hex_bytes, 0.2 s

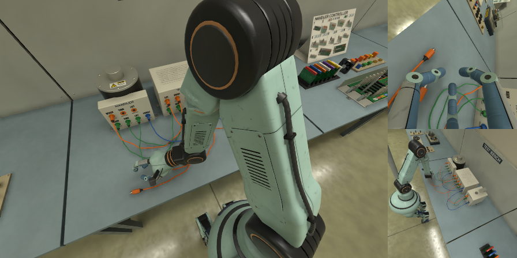R -203 578 205, -81 58 -7, -36 -41 84, 32, tips 0 -24 147, 21 12 146, -21 12 147. Base. Head -22 55. Camera 670, 0 82 57, 100 0 0

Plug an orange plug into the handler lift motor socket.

7F066D9048DC88973FC6A800800800800800800800800800800800800800800
